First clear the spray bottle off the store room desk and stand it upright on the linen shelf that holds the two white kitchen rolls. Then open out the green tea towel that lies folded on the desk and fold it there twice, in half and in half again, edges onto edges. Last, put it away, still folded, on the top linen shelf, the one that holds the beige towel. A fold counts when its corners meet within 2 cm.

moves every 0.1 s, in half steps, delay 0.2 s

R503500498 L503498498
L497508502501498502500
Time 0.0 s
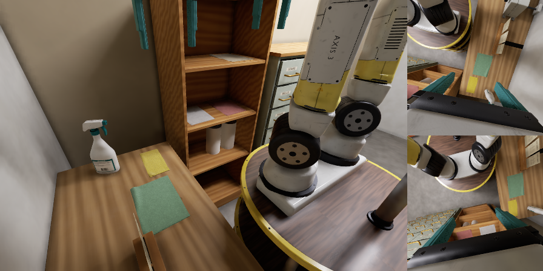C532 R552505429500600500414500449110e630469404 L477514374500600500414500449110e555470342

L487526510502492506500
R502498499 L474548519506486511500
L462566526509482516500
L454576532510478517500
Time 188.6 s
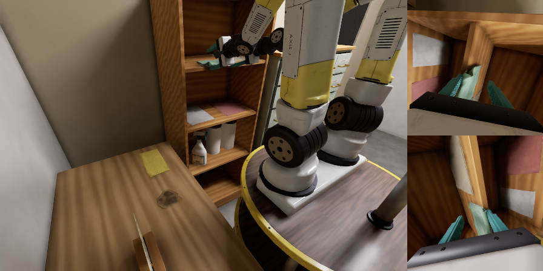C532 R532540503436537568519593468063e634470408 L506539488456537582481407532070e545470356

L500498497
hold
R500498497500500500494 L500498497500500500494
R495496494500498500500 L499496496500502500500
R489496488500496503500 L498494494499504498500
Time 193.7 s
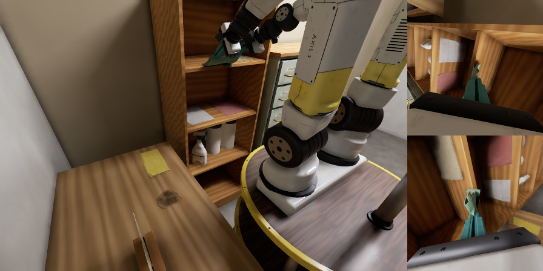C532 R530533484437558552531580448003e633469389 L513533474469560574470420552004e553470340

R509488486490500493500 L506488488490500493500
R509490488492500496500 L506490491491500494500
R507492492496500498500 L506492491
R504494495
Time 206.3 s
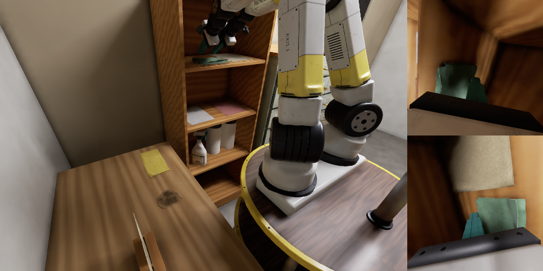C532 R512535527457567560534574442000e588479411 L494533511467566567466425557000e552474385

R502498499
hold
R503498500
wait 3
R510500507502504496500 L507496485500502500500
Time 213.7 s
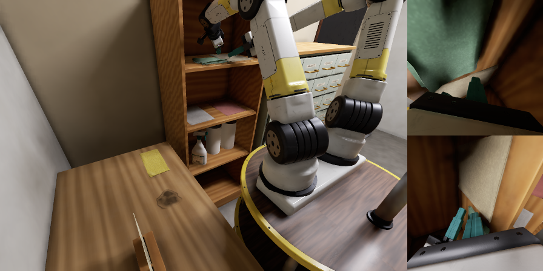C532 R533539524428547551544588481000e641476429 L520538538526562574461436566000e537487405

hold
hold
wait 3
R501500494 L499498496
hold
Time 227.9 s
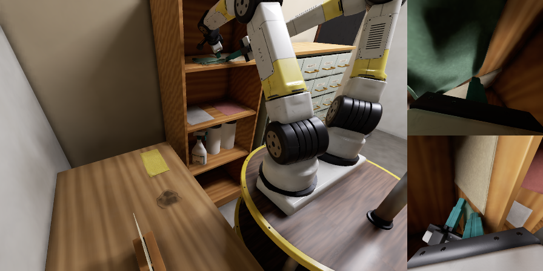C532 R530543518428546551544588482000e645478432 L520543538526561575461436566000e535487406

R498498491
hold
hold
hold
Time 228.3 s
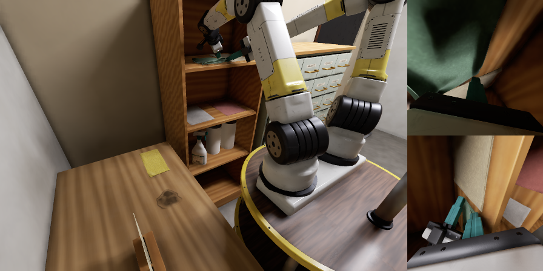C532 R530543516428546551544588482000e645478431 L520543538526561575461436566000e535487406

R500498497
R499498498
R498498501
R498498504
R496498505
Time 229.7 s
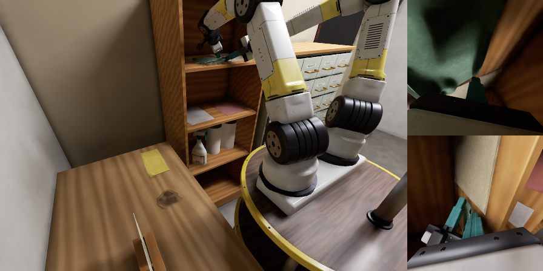C532 R528543519428547551544588482000e642479433 L520543538526561575461436566000e535487406

hold
R500502497
hold
hold
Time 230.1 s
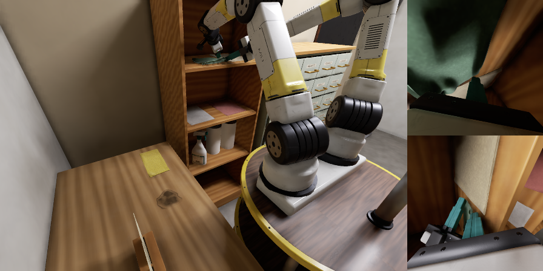C532 R528544519428546551543588482000e643479434 L520543538526561575461436566000e535487406

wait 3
R500500497
hold
hold
L499500498
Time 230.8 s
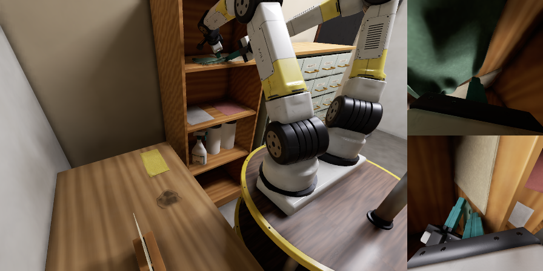C532 R528544519428546551544588482000e642479434 L520543538526561575461436566000e535487406

L498500501
L497500502
L497500502
L497500502
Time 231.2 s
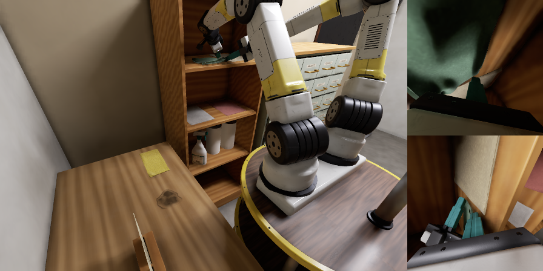C532 R528544519428546551544588482000e642479434 L520543539526561575461436566000e535488407

L497498502
L495498504
L495500504
hold
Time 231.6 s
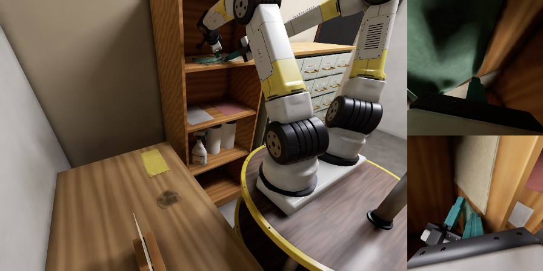C532 R528544519428546551544588482000e642479434 L519543540526561575461436566000e535489408

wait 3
R503500498
R505500496
R508502497
R509502496
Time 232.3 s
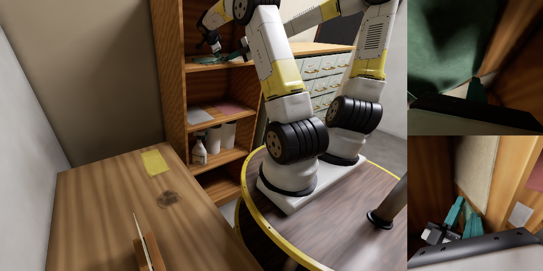C532 R528544519428546551544588482000e643479434 L519543541526561575461436566000e535489408

R512500496
R512502496
R509502496
R509500496
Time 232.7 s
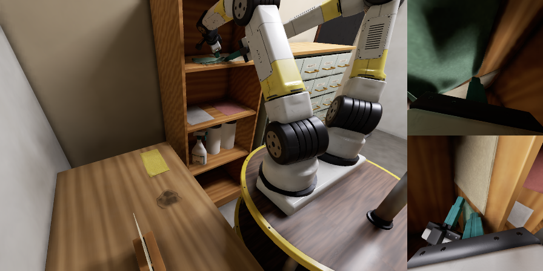C532 R530544519428546551543588482000e644479434 L519543541526561575461436566000e535489408

R509502496499500498500
hold
hold
hold
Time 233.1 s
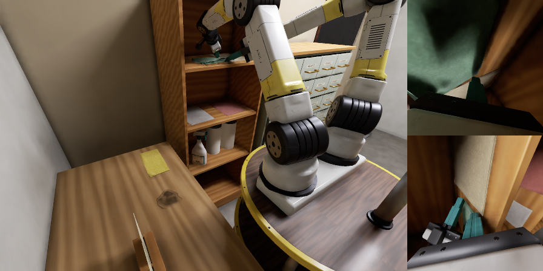C532 R531544519428546551543588482000e645479433 L519543541526561575461436566000e535489408

R503498498
R508494497
R512492499500500497500
R515490504
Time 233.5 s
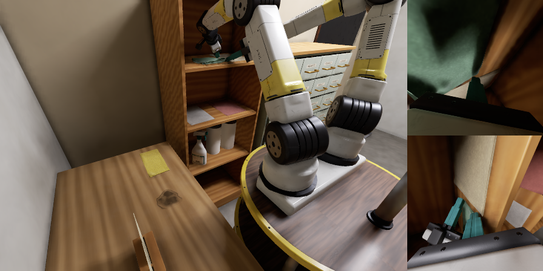C532 R531543519428547551544588481000e645478432 L519543541526561575461436566000e535489408

R517484513500500500500
R521480522e504502502
R519478523e504502505
R517476523e501502504
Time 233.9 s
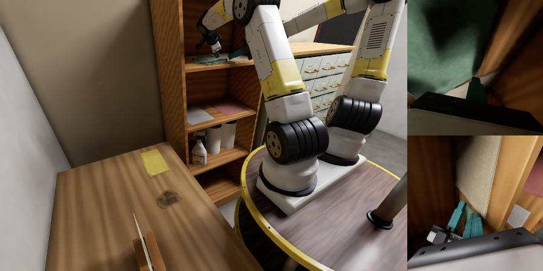C532 R535540522428547551544588481000e644477430 L519543541526561575461436566000e535489408

R511480514e499502506
R506488505e499502506
R503496500e499502506
Re499502506
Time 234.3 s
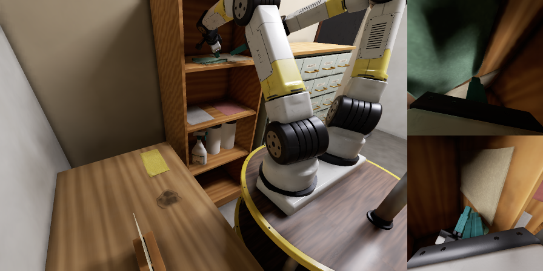C532 R537537526428547551544588481000e645478430 L519543541526561575461436566000e535489408

hold
hold
L500486493
L500474483501500502500
L494468452500494507500
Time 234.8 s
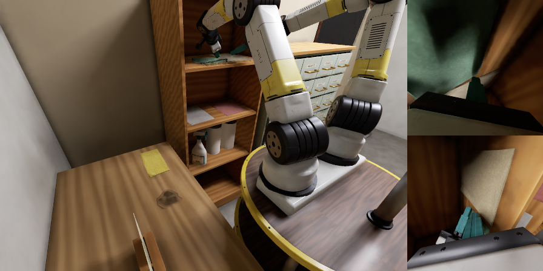C532 R537537526428547551544588481000e645478430 L519542540526561575461436566000e535489408

L486470421501488514500
L483476406501486519500
L481486410501486519500
L488494444501490512500e505478446
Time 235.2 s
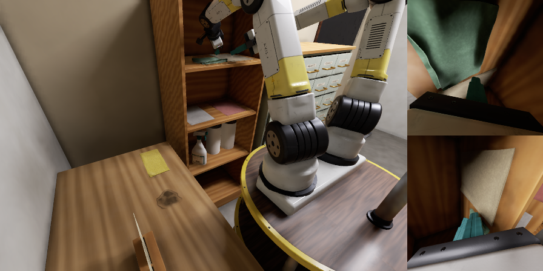C532 R537537526428547551544588481000e645478430 L516536526515562577463431562000e539479392

Le483496480
L499500498e473506497
Le472506496
Le472506496
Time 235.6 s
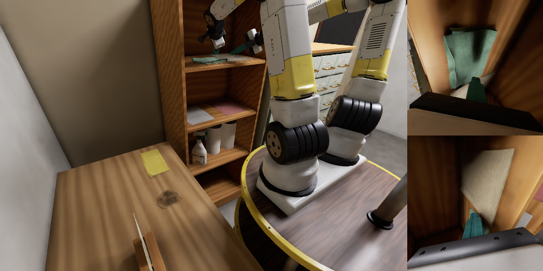C532 R537537526428547551544588481000e645478430 L515536519508562578464429560000e537476383

Le472508496
Le470508497
Le470508497
Le472510499
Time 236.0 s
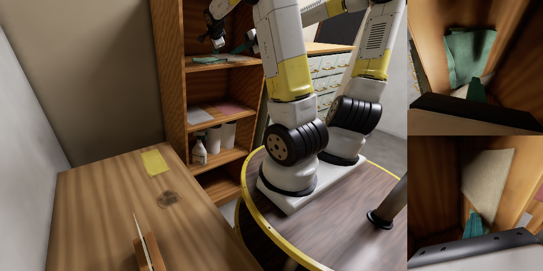C532 R537537526428547551544588481000e645478430 L515535519508562578464429561000e532477381

Le470510497
Le469512498
Le469512498
Le469512498
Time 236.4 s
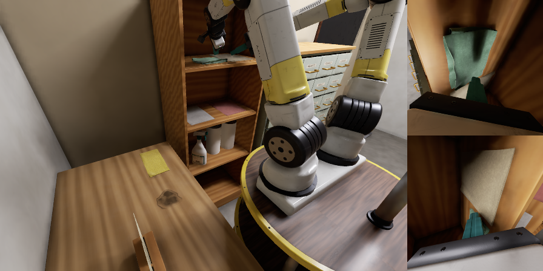C532 R537537526428547551544588481000e645478430 L515535519508562578464429561000e526479380

Le467514499
Le467516499
Le466516501
Le464518502
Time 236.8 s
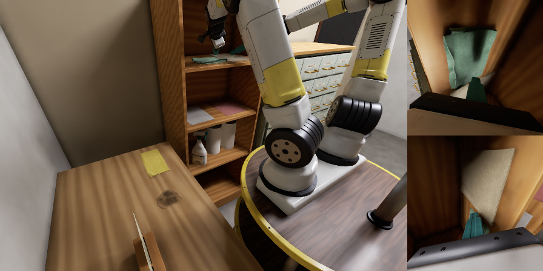C532 R537537526428547551544588481000e645478430 L515535519508562578464429561000e519481378

Le463520500
L497498482501496504530e482506486
L490498443503488515500
R496498495499500498500 L486496411507482522500
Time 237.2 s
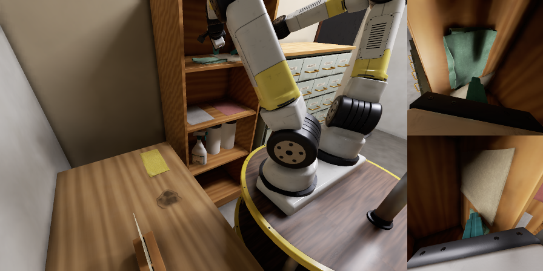C532 R537537526428547551544588481000e645478430 L514535518506562578464429560000e513484376

R483494490495502496500 L485494402509480526500
R465492486491504494500 L482496411511482524500
R457494482488504491500e445492493 L488498430510488520500
R456494480487504490500e454496502 L491500444509494516500
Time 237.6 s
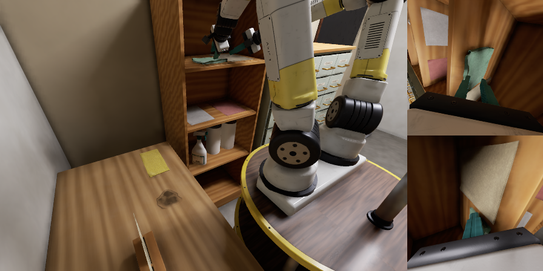C532 R533536525430551550546586477000e638476429 L511535498484556582470419550030e536472359

R456494480486504491500e459500508 L495500449511496514500
R442494476484506489500e452504516 L494500442513494518500
R425498469483506487500 L496500431518494521500
R423508470488506491500 L496500438516496518500e587500486
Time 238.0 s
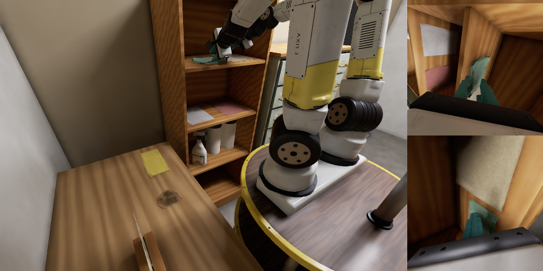C532 R521535521436562545552579467000e628476430 L509535487474545585479411541030e554469352

R437520475495504496500 L499498458512498513500e558502494
R461526484 L501500477506498508500e528502501
R484530492 Le508500501
R499520496 L502498496
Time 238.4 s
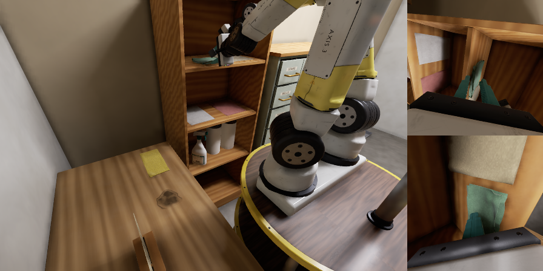C532 R508539516440567543555574461000e618478433 L509535477468534588488406531030e568469349

hold
hold
R500498497
hold
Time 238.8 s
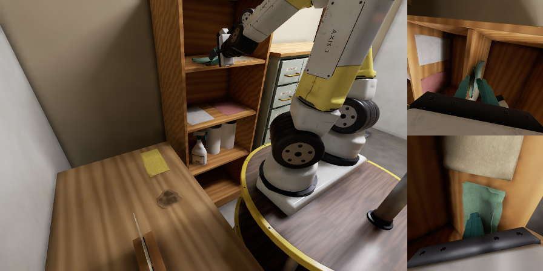C532 R507542516440567543554574461000e617478434 L509535477467534588488406532030e568469349

L500498497
hold
R502498499
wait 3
R502502499
R502506499
R502506499
R500504497
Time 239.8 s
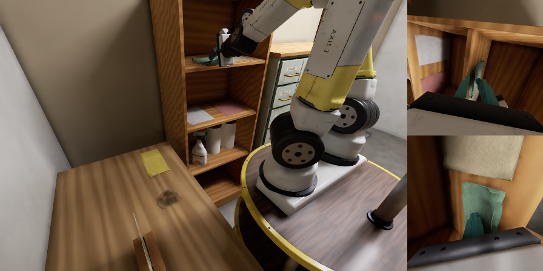C532 R507543516440567543554574461000e617478434 L509535477467534588488406532030e568469349

R500502497
R502502496
R504502489
R507502480
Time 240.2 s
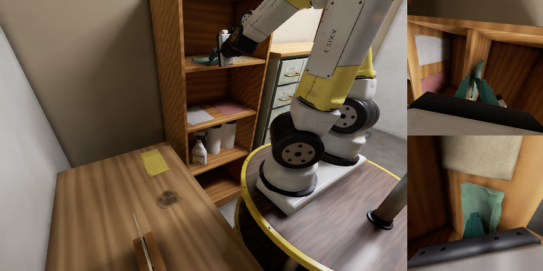C532 R507543516440567543554574461000e617478434 L509535477467534588488406532030e568469349

R511502472
R513500470
R511502472
R511502472
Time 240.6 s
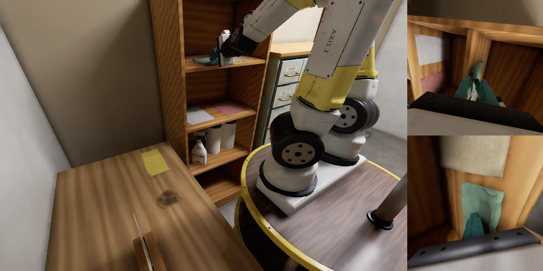C532 R509543511439567544554575461000e619476430 L509535477467534588488406532030e568469349

R511500472
R511500472
R511502472
R511502472
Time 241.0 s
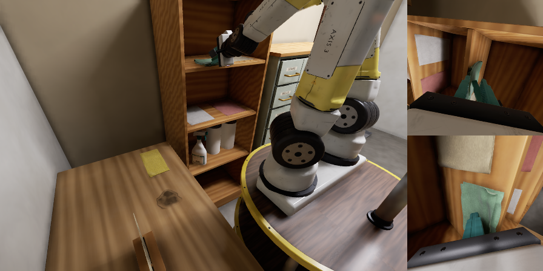C532 R511543506440567544554575461000e622474426 L509535477467534588488406532030e568469349

R509500478
hold
hold
hold
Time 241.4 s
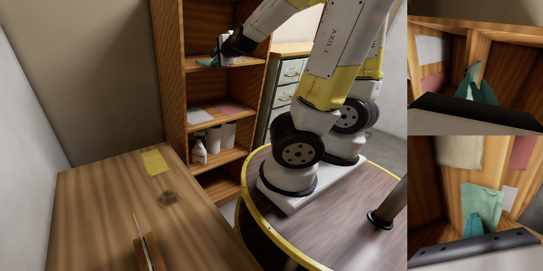C532 R513543502440567544554575461000e623473423 L509535477467534588488406532030e568469349

R504500495
R506500491
R506500491
hold
hold
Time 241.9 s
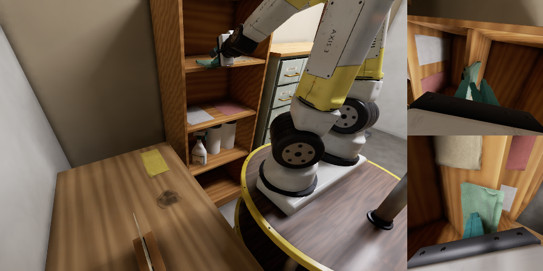C532 R513543501440567544554574461000e624473422 L509535477467534588488406532030e568469349

R501484504499498498500 L500498497500500500520
R502470513500494497500
R512474536503484498500
R521486559504472495500 L504500499
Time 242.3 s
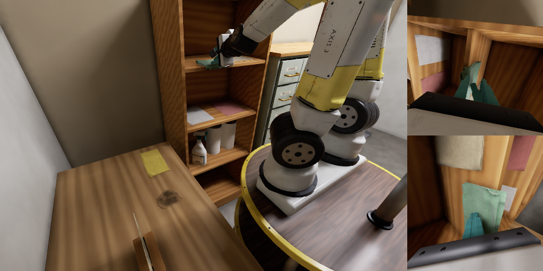C532 R514541502440568542556574462000e624473423 L509535477467534588488406532030e568469349

R526492573504464495500 L515502507
R527496574505464496500 L528506514
R527500567505468496500 L546510526
R520506555505472496500 L559516533
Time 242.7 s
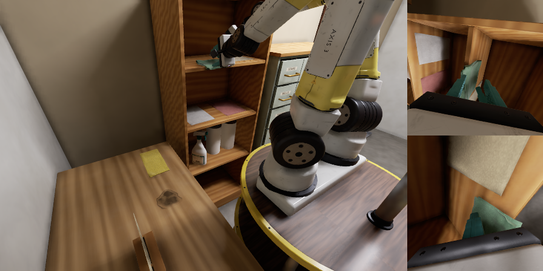C532 R519539517434569529566572479000e628479437 L512536479468534588488406532050e570469351

R512514533503484498500 L566520538
R504516512 L564522540
R497508500 L556520538
R499502498500500500500 L546518536
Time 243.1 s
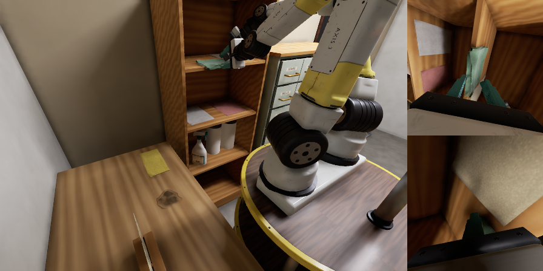C532 R522542526432570521569571489000e629485447 L525541488467534588488406532050e582471360

L535514531
L527510523
L514504512
hold
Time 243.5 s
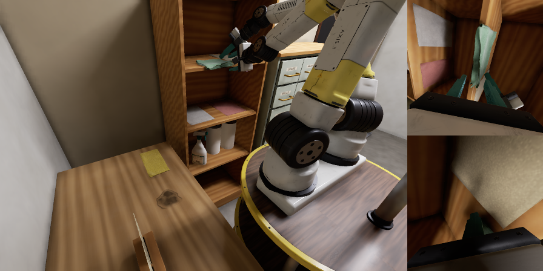C532 R522542526432570521569571489000e629485448 L534544496467534588488406532050e590474368

L499498496
hold
hold
hold
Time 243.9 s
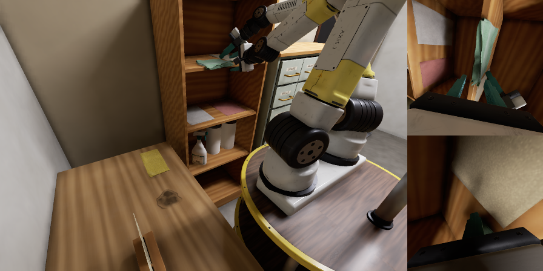C532 R521542526432570521569571489000e629485448 L534544496467534588488406532050e590475369

hold
R499498496
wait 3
R499502496
R499504496
R499506496
hold
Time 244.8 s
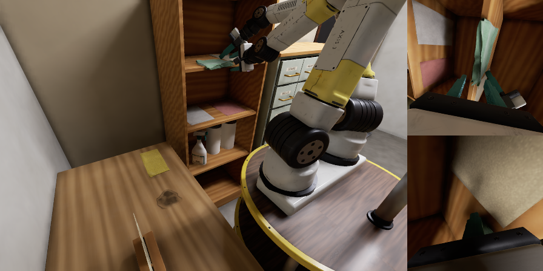C532 R521543525432570521569571489000e629485448 L534545496467534588488406532050e590475369

R499502496
hold
R500500497
hold
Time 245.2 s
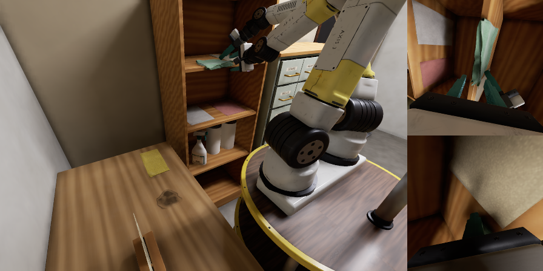C532 R521544525432570521569571489000e629485448 L534544496467534588488406532050e590475369

hold
hold
R499502498
hold
R500500497
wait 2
L495498506
L487498517500500503500
L484496519
L489492516500500500500
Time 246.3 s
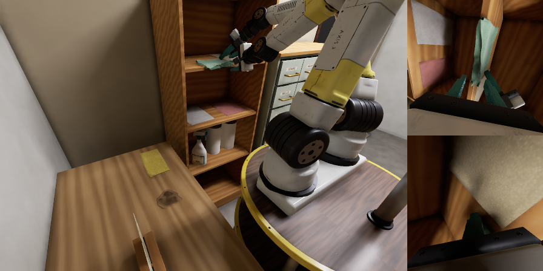C532 R521544525432570521569571489000e629485448 L533545498467534588489406532050e590475371

L493486508
L497480502
L500476497
L500474497
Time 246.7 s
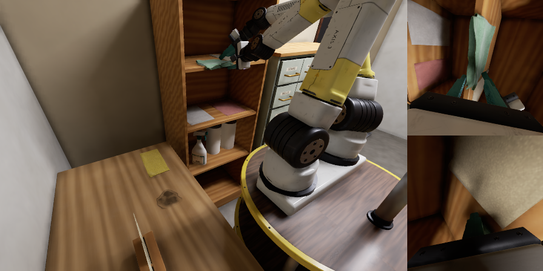C532 R521544525432570521569571489000e629485448 L531542501467534588489406532050e588474373

L500474497
L499478498
L497482502
L496486505
